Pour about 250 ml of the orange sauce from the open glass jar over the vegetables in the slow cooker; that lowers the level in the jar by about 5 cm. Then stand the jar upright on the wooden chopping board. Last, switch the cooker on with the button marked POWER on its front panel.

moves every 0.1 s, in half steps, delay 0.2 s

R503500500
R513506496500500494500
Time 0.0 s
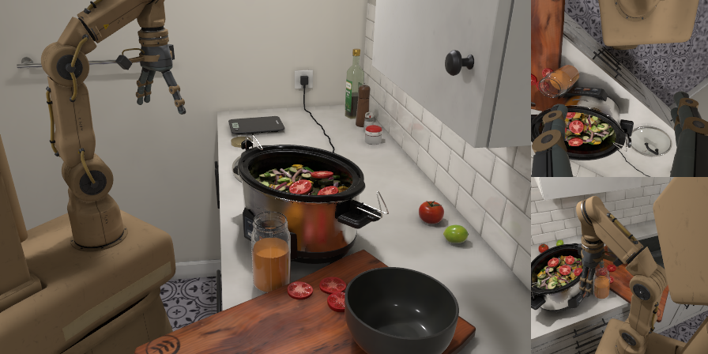C525 R441575511500600500423500564106t500437622i510562623m490562623e404547487

R526514490502500487500
R535518488502504482500
R542520486504506478500
R547522487506508473500
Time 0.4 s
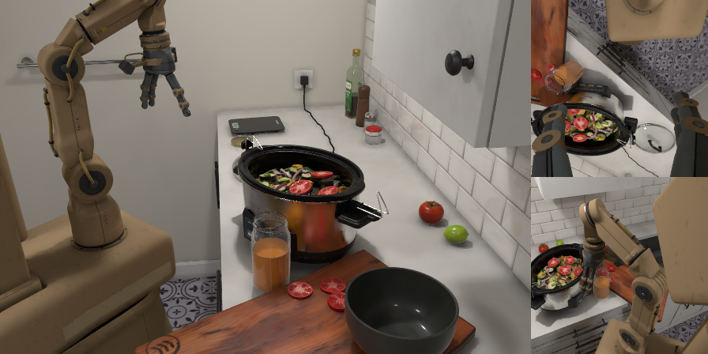C525 R446577509509600501424506565106t500437622i510562623m490562623e401548485

R549524485507512472500
R550524484507514472500
R552526483507516469500
R553526481509518468500
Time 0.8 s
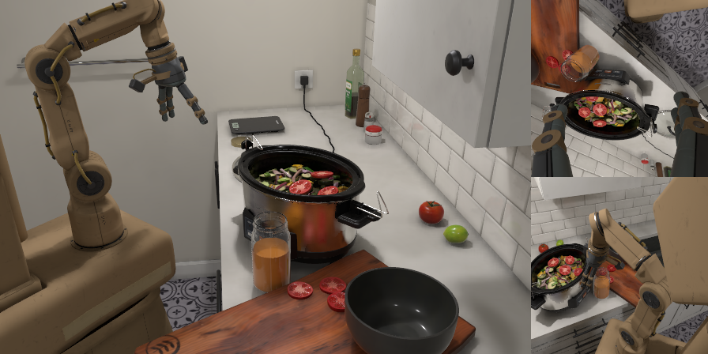C525 R456583506528596505432516572106t500437622i510562623m490562623e396548483

R555524480510518469500
R555524480511518471500
R553526481511518471500
R552526486513516472500
